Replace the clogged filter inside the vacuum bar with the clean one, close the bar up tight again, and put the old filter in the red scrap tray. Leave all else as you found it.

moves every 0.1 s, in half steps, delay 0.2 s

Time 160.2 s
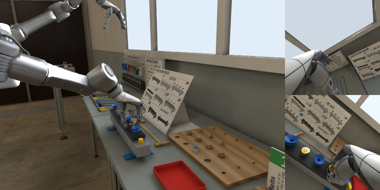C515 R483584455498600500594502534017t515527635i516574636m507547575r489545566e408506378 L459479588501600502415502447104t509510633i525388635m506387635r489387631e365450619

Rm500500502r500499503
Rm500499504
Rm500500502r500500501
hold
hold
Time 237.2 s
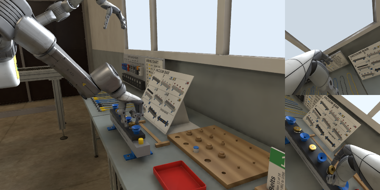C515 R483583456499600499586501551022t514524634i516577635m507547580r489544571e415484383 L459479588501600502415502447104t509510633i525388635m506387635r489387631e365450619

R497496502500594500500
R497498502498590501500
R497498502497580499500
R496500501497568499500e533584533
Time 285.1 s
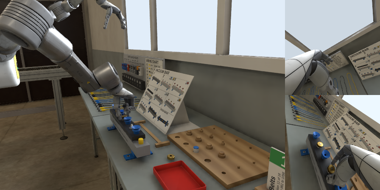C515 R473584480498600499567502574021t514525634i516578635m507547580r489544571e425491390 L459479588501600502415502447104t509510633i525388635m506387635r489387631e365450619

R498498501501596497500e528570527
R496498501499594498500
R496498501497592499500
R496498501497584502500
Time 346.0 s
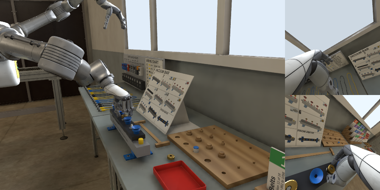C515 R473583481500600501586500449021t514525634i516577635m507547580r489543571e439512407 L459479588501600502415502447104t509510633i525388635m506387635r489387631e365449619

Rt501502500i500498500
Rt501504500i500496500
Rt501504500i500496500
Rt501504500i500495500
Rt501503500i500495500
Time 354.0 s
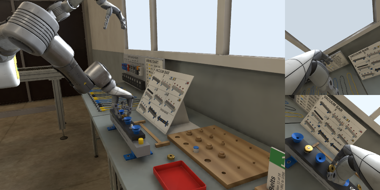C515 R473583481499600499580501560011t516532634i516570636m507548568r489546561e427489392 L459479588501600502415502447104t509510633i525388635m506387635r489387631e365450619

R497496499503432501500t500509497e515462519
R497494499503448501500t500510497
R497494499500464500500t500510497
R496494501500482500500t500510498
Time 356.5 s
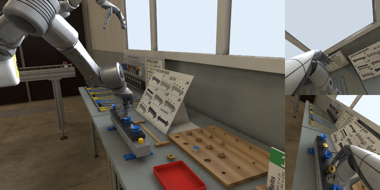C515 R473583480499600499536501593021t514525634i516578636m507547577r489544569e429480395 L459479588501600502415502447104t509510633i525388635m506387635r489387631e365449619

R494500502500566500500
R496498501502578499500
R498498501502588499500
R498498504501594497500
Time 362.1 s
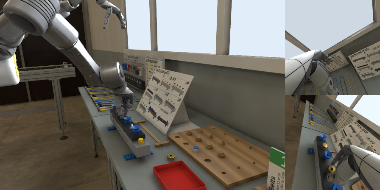C515 R473583480499600500535501594018t515527634i516576636m507548569r489546561e429479395 L459479588501600502415502447104t509510633i525388635m506387635r489387631e365449620

R497498502500508500500m499500506r500499505
R497498502500522500500r500500504
R496498501500542500500m500500502
R494498499499558498500m500500502
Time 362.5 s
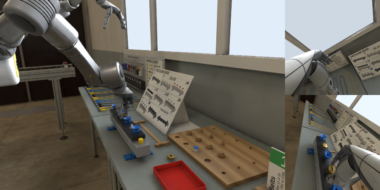C515 R473583481499600499538501592021t514525634i517577635m507547578r489544569e428480394 L459479588501600502415502447104t509510633i525388635m506387635r489387631e365449620

R496498501499572498500
R497498502502582499500
R498498504502590499500m500501500e517542510
R498498501501596497500
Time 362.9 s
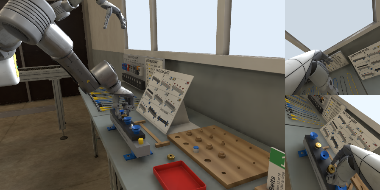C515 R473582480499600499573502568021t514525634i517577635m507546580r489544571e427488392 L459479588501600502415502447104t509510633i525388635m506387635r489387631e365449620

R497498502499596498500
R496500501498594501500
R496500501498586501500e546562556
R497498502497578499500
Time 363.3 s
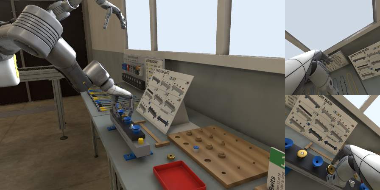C515 R473582481499600501600501508021t514525634i517577635m507547580r489544571e432498397 L459479588501600502415502447104t509510633i525388635m506387635r489387631e365449619

R495500503496564501500
R493502505496548501500
R495500503496530501500
R496500501
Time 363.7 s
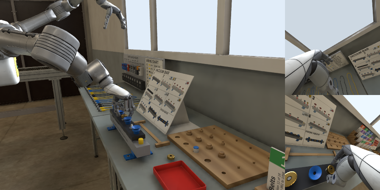C515 R473583481500600502590501457021t514525634i517577635m507547580r489544571e439508406 L459479588501600502415502447104t509510633i525388635m506387635r489387631e365449620

hold
hold
Ri500501500
Rt501503500i500498500
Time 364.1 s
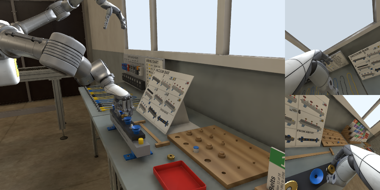C515 R473583481500600500586501449021t514525634i517578635m507547580r489544571e440509408 L459479588501600502415502447104t509510633i525388635m506387635r489387631e365449620

Rt501504500i500497500
hold
Rt500503500i499497500
Rt500503500i499497500
Ri500497500
Rt500503500i500496500
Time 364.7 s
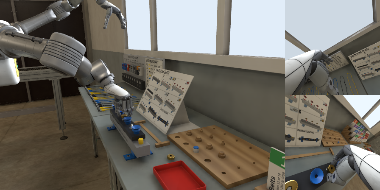C515 R473583481500600500586501450015t515529634i516575635m507547580r489544571e440509408 L459479588501600502415502447104t509510633i525388635m506387635r489387631e365449620

Rt500503500i500496500
R497498499500492500500t499500500i500499500
R497498499500478500500t500504499i501495499m500500499r500500499
R496498498500460500500t500509498i501491498m500500496r500500497
R497498499500442500500t500510497i501490497
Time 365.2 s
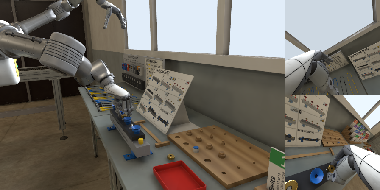C515 R473583481499600500588501453013t515531634i516573636m507547580r489544571e439508406 L459479588501600502415502447104t509510633i525388635m506387635r489387631e365449620

R497498499502428499500t500511497i501489497m500500497r500500497
R497498499502416499500t501511497m500500497r500500497
R497496499503408501500t501511498m500500497r500500497
R497496499503404501500t501511498m500500497r500501497
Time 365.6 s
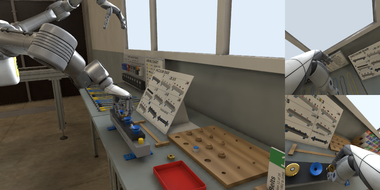C515 R473583481499600499600501494011t516532634i516571635m507547576r489544568e433499397 L459479588501600502415502447104t509510633i525388635m506387635r489387631e365449620

R497498499503404501500t501511497m500500497r500501497
R497498499503406501500t501511497m500500497r500501497
R497498499501412502500t501511497m500500497r500501497
R497498499503422501500t500510497m500500497e510458515
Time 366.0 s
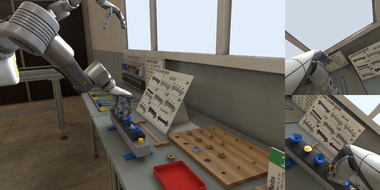C515 R473583481499600499582501557010t516532634i516571635m507547572r489545564e427488392 L459479588501600502415502447104t509510633i525388635m506387635r489387631e365449620

R498496501503436501500t500510497m500501498r500501498
R498494501503452501500t500510497m500501498
R497494499500470500500t500511497r500501499
Rt500511497
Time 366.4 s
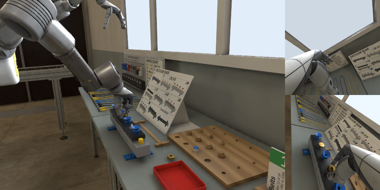C515 R473583480499600499543501590011t516532634i516571635m507548568r489546561e429480395 L459479588501600502415502447104t509510633i525388635m506387635r489387631e365448620

R496496501t500511497
Rt500511497
Rt500510498
Rt500505499i501495499
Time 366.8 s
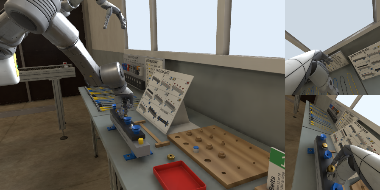C515 R473583480499600499535501594011t516532634i516571635m507548567r489547560e430478396 L459479588501600502415502447104t509510633i525388635m506387635r489387631e365448620

Rt500499500i500499500
Ri500501500
Rt500499500
Ri500501500
Rt500499500i500501500
Rt499496500i500504500
hold
Rt499496500i500502500m500499504r500498504
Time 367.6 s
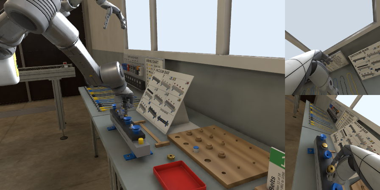C515 R473582480499600499535501594015t515530634i516574635m507548567r489547560e430478396 L459479588501600502415502447104t509510633i525388635m506387635r489387631e365448620

Rm500498507r500499505
R497498502500508500500t500498500m500498508r500499506
R497498502500522500500m500500507r500499506
R496500501500540500500m500500503r500499505
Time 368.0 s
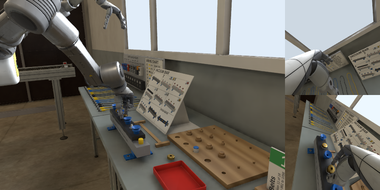C515 R473582480499600499535501594019t514526634i516576635m507547573r489545564e429478396 L459479588501600502415502447104t509510633i525388635m506387635r489387631e365448620

R494500499500558500500m500500502r500499504
R496500501502572499500m500500502
R497498502501584497500
R497496502501590497500m500501502
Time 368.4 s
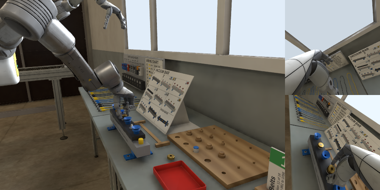C515 R473583480498600499563502578020t514525634i516576635m507546577r489544570e427485392 L459479588501600502415502447104t509510633i525388635m506387635r489387631e365448620

R497496502501596497500
R497498502500596500500e539560536
R496500501498594501500
R497500502497586499500
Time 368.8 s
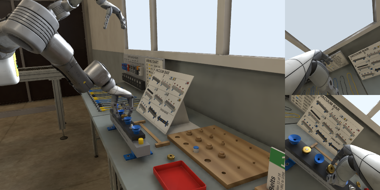C515 R473582480499600501597501524021t514525634i516576635m507547579r489544571e430495395 L459479588501600502415502447104t509510633i525388635m506387635r489387631e365449620

R497500502497578499500
R494500502496562501500
R494500502496548501500e530530543
R494500502496530501500
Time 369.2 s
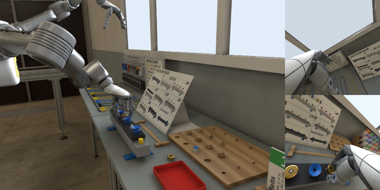C515 R474583480500600502594501466021t514525634i516576635m507547580r489544571e437506404 L459479588501600502415502447104t509510633i525388635m506387635r489387631e365449620

hold
hold
hold
Rt500502500i500498500
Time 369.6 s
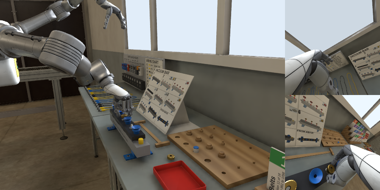C515 R473583480500600501586500450021t514525634i516576635m507547580r489544571e440508407 L459479588501600502415502447104t509510633i525388635m506387635r489387631e365449620

R498498501500500500500t501505500i500495500
hold
Rt501504500i500495500
Rt500504500i500495500
Ri500499500
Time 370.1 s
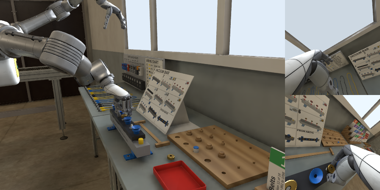C515 R473583481500600500586501450014t515530634i516572636m507547580r489544571e440508408 L459479588501600502415502447104t509510633i525388635m506387635r489387631e365449620

R496496501500498500500t500501499i500497499
R497498499500484500500t500505499i501493498m500500499r500500499
R497498499500468500500t501509498i502488497m500500496r500500497
R497498499500450500500t501510498i502487497
R496498501500436500500t501511497m500500497r500500497
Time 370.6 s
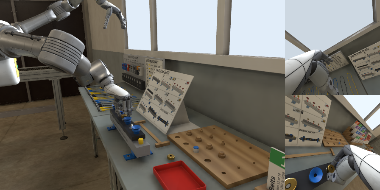C515 R473583480499600500591501459011t515531634i516571635m507547578r489544570e439506405 L459479588501600502415502447104t509510633i525388635m506387635r489387631e365449620

R497498502502422499500t501510497m500500497r500500497
R496498501503412501500t501510497m500500497r500500497
R496498501503406501500t500510498m500500497r500501497
R496498501503404501500t500510498m500500497r500501497
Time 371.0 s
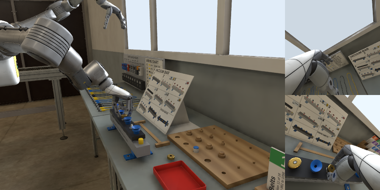C515 R473583480499600499599501510011t516532634i516570636m507547574r489544566e432497396 L459479588501600502415502447104t509510633i525388635m506387635r489387631e365449620

R496498501503404501500t500510498m500500497r500501497
R496498501501408502500t500510497m500500497r500501497e491456497
R496498501501418502500t500509498m500501497
R496498501503428501500t500509498r500501498
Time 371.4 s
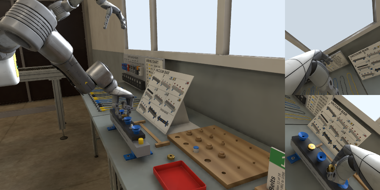C515 R473583480499600498572502570010t516532634i516571636m507547570r489545562e427486392 L459479588501600502415502447104t509510633i525388635m506387635r489387631e365449620

R497496499503444501500t500509498
R497494499503460501500t500509497e521466527
R496494501500480500500t500510497
Rt500508498i502489497
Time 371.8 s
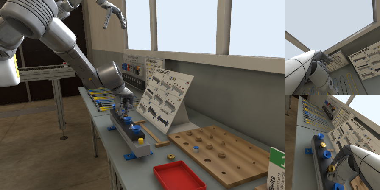C515 R473583480499600500538500593011t516532634i516570636m507548568r489546560e429479395 L459479588501600502415502447104t509510633i525388635m506387635r489387631e365449620

Rt500507498i501491497
Rt500506499i501492498r500500501
Rt500508498i502490497
R496496501t500509498i502489497
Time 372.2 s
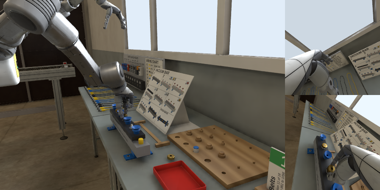C515 R473582480499600500535501594012t515532634i516570635m507548568r489546560e429478396 L459479588501600502415502447104t509510633i525388635m506387635r489387631e365449620

R496492501t500508498i502490498
R496490501t500509498i501489498r500500499
R496486501t500508498i501490498
R496486501t500504499i501494498r500500501
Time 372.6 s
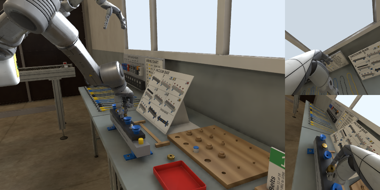C515 R473582480499600499535501594012t515531634i517570636m507548568r489546561e429477396 L459479588501600502415502447104t509510633i525388635m506387635r489387631e365449620

R496488501t500504499i501494498m499500502r500499502
R497490502t500504499m499500503r500499503
R497492502t500505499i500495499
Rt500505499m500500502
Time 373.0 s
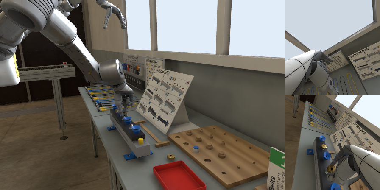C515 R473579480499600499535501594012t515530634i517570635m507548570r489546562e428476395 L459479588501600502415502447104t509510633i525388635m506387635r489387631e365449620

hold
hold
R498492501
R499488503
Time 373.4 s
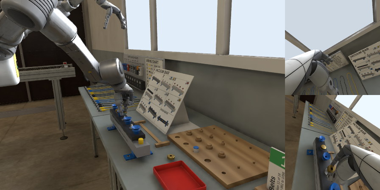C515 R473579480499600499535501594012t515531634i516570635m507548571r489545563e428476395 L459479588501600502415502447104t509510633i525388635m506387635r489387631e365449620

R500480507
R501476516500504500500
R502472528500508500500
R500476539500510500500
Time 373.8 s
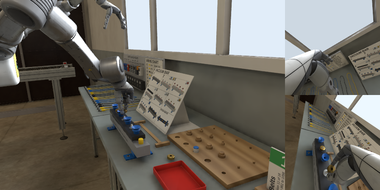C515 R474576482499600500536501593012t515531634i516570635m507548571r489545563e428475395 L459479588501600502415502447104t509510633i525388635m506387635r489387631e365449620

R495480549500514500500
R489486558500516500500
R488490567501518497500t500505499r500500501
R488496574501520497500t500507498i501493498
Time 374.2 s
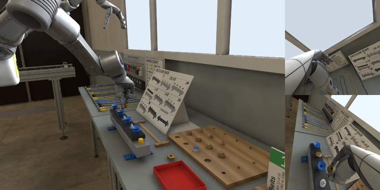C515 R474572491499600499545501589012t515531634i516570635m507548571r489545563e431478398 L459479588501600502415502447104t509510633i525388635m506387635r489387631e365449620

R487500580502522499500t500508498i501492498m500500499r500500499
R483500585500522500500t500509498i501490498m500500498r500501498
R483500587500522500500t500510498r500501497
R484500589502522499500t501511498i502488497m500501498e549546568
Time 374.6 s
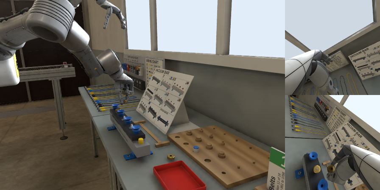C515 R471572507499600499558501582012t515531634i516570635m507548570r489546563e439487406 L459479588501600502415502447104t509510633i525388635m506387635r489387631e365449620

R485500591502522499500t501511497
R483498592499522498500t500511497
R482498593499520498500t500511497m500500499
R482498593499520498500t500511497r500500499
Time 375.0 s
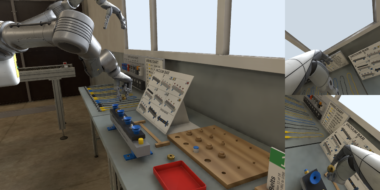C515 R469573525499600500570501572012t515531634i517570636m507549568r489546561e449496421 L459479588501600502415502447104t509510633i525388635m506387635r489387631e365449619

R479498592502518499500t500511497
R478500591502516499500t500511497e526532601
R478508588499514498500t500511497
R480516587499510498500t500511497
